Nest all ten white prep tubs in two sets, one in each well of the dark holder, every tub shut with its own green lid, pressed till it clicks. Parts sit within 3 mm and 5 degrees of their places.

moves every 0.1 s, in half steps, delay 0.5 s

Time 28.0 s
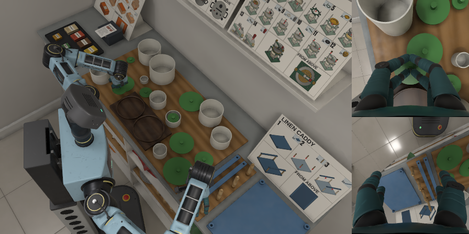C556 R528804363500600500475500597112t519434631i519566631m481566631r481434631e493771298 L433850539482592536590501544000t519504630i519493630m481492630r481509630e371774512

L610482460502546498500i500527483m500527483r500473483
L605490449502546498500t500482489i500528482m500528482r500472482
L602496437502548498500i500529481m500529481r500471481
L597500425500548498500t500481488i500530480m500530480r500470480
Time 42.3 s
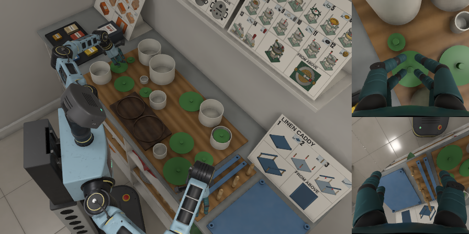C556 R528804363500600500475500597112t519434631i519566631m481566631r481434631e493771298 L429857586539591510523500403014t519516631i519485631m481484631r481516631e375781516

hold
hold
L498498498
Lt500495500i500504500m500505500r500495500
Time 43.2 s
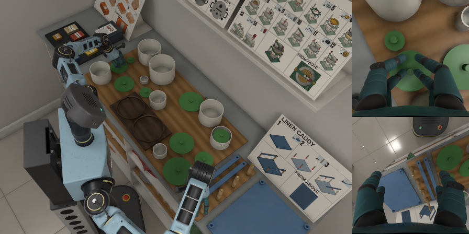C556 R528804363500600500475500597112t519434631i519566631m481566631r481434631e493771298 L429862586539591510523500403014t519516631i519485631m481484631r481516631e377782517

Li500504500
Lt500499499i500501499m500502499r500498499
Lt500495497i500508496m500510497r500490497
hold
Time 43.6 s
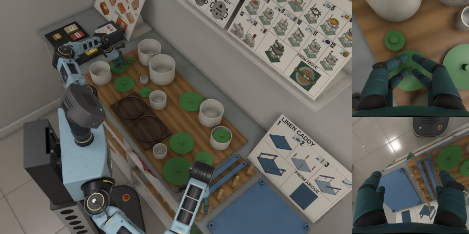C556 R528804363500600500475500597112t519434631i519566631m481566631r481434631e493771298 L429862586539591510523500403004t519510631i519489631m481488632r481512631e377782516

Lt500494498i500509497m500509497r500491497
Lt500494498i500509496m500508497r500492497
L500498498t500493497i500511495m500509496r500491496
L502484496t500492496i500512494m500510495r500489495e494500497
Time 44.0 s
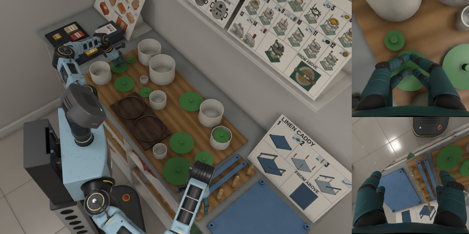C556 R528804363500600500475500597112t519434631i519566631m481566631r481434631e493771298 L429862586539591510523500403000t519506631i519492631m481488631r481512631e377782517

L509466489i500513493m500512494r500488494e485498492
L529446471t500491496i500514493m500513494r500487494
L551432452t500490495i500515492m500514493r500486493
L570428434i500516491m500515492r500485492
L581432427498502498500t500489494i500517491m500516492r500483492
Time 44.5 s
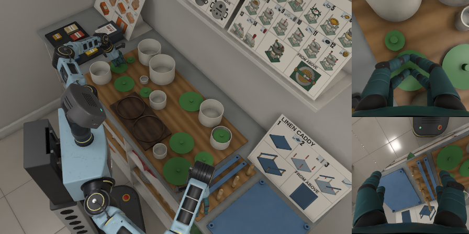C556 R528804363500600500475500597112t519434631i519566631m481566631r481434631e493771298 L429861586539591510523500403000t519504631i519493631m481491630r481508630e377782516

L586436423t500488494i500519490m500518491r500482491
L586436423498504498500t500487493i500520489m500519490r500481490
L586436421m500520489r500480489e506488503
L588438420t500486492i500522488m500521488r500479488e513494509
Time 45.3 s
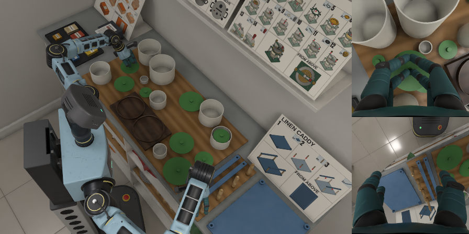C556 R528804363500600500475500597112t519434631i519566631m481566631r481434631e493772298 L450841568539591509522500403000t519504630i519493630m481492630r481508631e372776513

L597490411500502498500i500527483m500526484r500473484
L597496411t500482489i500528482m500527483r500472482
L597500411500504498500t500481489i500529481m500528482r500471481
L597502411t500481488i500530480m500529481r500471480
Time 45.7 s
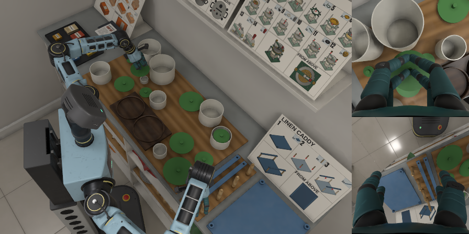C556 R528804363500600500475500597112t519434631i519566631m481566631r481434631e493772298 L466832554539592509522500402000t519503630i519493630m481492630r481508630e375775515

L597502411t500480487i500531478m500530479r500470479
L597502411t500479487i500532478m500531479r500469478
L597502411500502498500t500479486i500532476m500532477r500468477
L597504411t500478486i500533476m500533477r500467476
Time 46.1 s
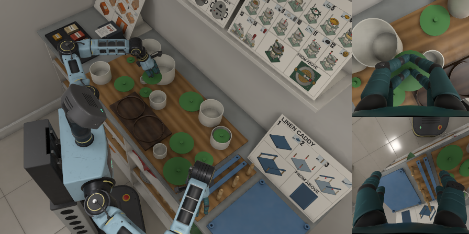C556 R528804363500600500475500597112t519434631i519566631m481566631r481434631e493771298 L483830539539591509521500402000t519503630i519493630m481492630r481508631e384776520

L595504412500502498500t500478485i500534474m500534475r500466475
L595504412t500477484i500535473m500535474r500465473
L597504411500502498500i500536472m500536473r500464473e619516483
L597506411t500476484e620516473
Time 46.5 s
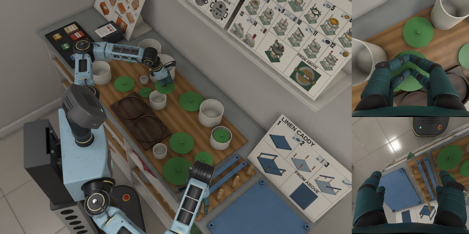C556 R528804363500600500475500597112t519434631i519566631m481566631r481434631e493771298 L500831524540591508520500402000t519503630i519493630m481492630r481508631e400780525

L597506413e619514463
L595506414500502498500r500464472e612514456
L595508414500504498500
L595508414
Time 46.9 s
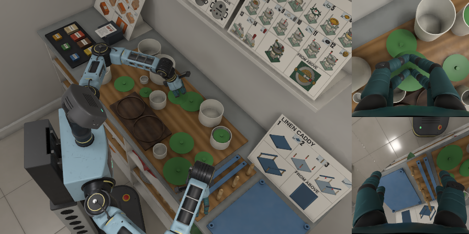C556 R528804363500600500475500597112t519434631i519566631m481566631r481434631e493771298 L518832509540591507519500402000t519503630i519494630m481492630r481508631e420785526

L597508413
L597508413502502498500
L595510414
L594510416502502498500
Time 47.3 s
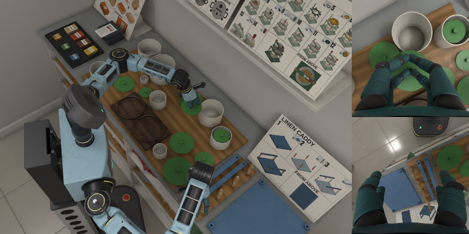C556 R528804362500600500475500597112t519434631i519566631m481566631r481434631e493771298 L535833494540592507518499402000t519503630i519494630m481492630r481508631e440788521

L588518420
L579526431
L557532450
L533530472
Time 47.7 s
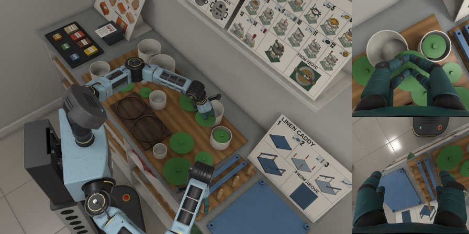C556 R528804362500600500475500597112t519434631i519566631m481566631r481434631e493771298 L553835478539592506516500401000t519503630i519494630m481492630r481508631e459789509

L513520491500502496500
L502510500
hold
hold
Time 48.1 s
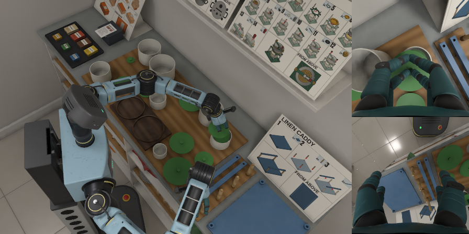C556 R528804362500600500475500597112t519434631i519566631m481566631r481434631e493771298 L568839465539592506516500401000t519503630i519494630m481492630r481508631e473789490

hold
hold
L496498502
L496500502
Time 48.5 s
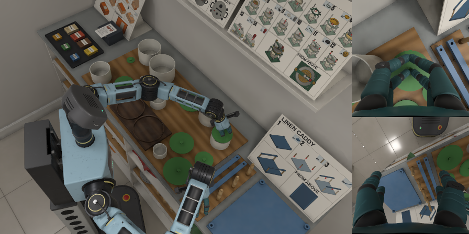C556 R528804362500600500475500597112t519434631i519566631m481566631r481434631e493771298 L571843462540591506515500401000t519503630i519493630m481492630r481508631e476791483

L494506505
L494512505
L496514504
L498516502
L498518500
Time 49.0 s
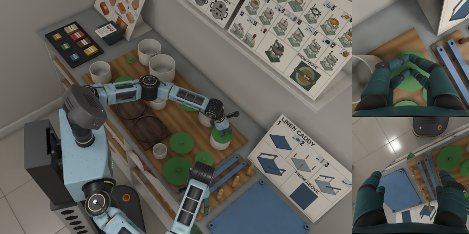C556 R528804362500600500475500597112t519434631i519566631m481566631r481434631e493772298 L571843462541591506515500401000t519503630i519494630m481492630r481508631e476791484

L498518500
L498518502
L498520502
hold
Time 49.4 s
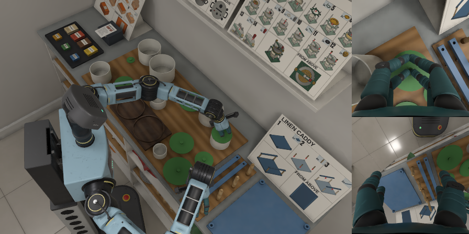C556 R528804362500600500475500597112t519434631i519566631m481566631r481434631e493772298 L571845463541591506515500401000t519503630i519493630m481492630r481508631e476792484

hold
L500508502
L500498502
L500488502
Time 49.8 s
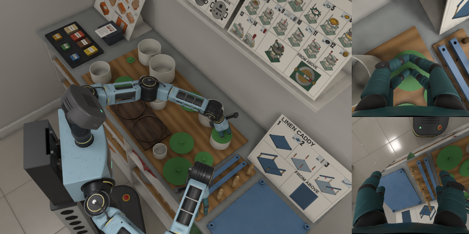C556 R527804362500600500475500597112t519434631i519566631m481566631r481434631e493771298 L571846462541591506515500401000t519503630i519493630m481491630r481508630e476792483

L498472502
L494444505
L491418509
L488398521500502500500
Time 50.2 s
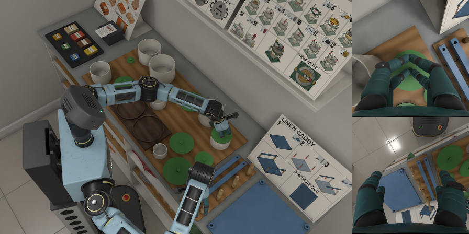C556 R528804362500600500475500597112t519434631i519566631m481566631r481434631e493772298 L571846462540591506515500401000t519503630i519493630m481491630r481508630e476792483

L485390534
L484396544
L481410552500504500500
L477440565r500465473
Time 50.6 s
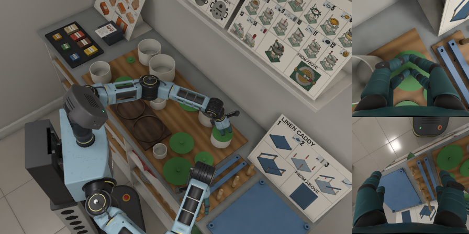C556 R528804362500600500475500597112t519434631i519566631m481566631r481434631e493772298 L572841463541591506515500401000t519503630i519493630m481491631r481508630e476791484

L472468581500506500500
L468494598500506502500
L465510606500508502500
L466518600
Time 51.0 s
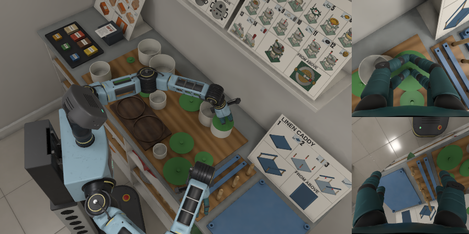C556 R528804362500600500475500597112t519434631i519566631m481566631r481434631e493772298 L570823469541591505514500401000t519503630i519493630m481491631r481508630e475783488

L469520586500506500500
L476514563500504500500
L484510540
L490504519
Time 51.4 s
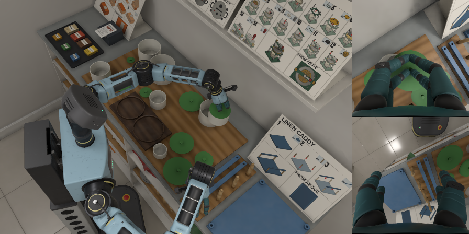C556 R528804362500600500475500597112t519434631i519566631m481566631r481434631e493772298 L565818483541591504510500401000t519503630i519493630m481491631r481508630e470781497

hold
hold
hold
hold
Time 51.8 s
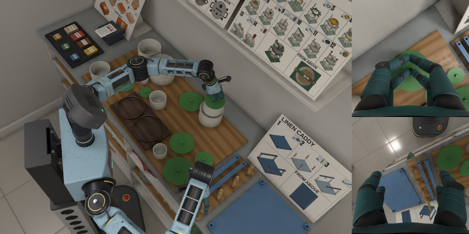C556 R528804362500600500475500597112t519434631i519566631m481566631r481434631e493772298 L561821497541591502507500400000t519503630i519493630m481491631r481508630e463783505

hold
L498506498
L498518498
L498540498
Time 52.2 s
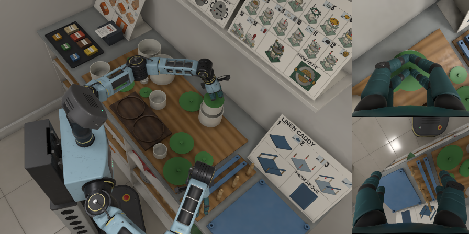C556 R528804362500600500475500597112t519434631i519566631m481566631r481434631e493772298 L560822499541591502506500400000t519503630i519493630m481491631r481508630e462783506

L498556498
L498570498
L498572498
L496568498
L496558500
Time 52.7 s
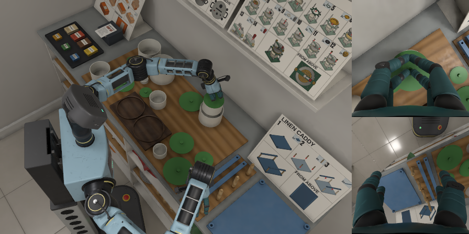C556 R528804362500600500475500597112t519434631i519566631m481566631r481434631e493772298 L560823499540591503507500400000t519503630i519493630m481491631r481508630e462784506

L496540500
L496526500
hold
hold
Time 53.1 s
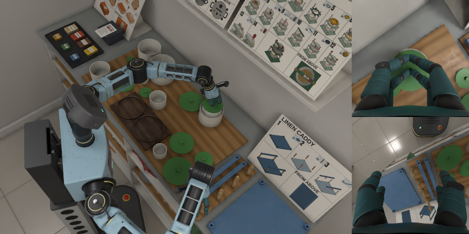C556 R528804362500600500475500597112t519434631i519566631m481566631r481434631e493772298 L561834499540591502507500400000t519503630i519493630m481491631r481508630e462788506

hold
hold
L496500498
L494502499
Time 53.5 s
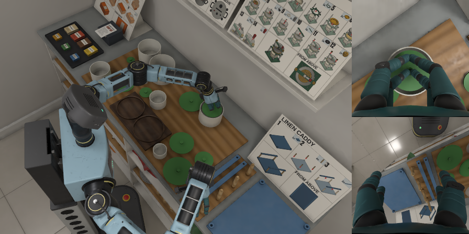C556 R528804362500600500475500597112t519434631i519566631m481566631r481434631e493772298 L561843499540591502507500400000t519503630i519493630m481491631r481508630e462792505

L494506499
L496506498t500477484m500536473
L496504498500502500500t500485490i500527482m500528482r500473482
Lt500500498i500508495m500509495r500491495
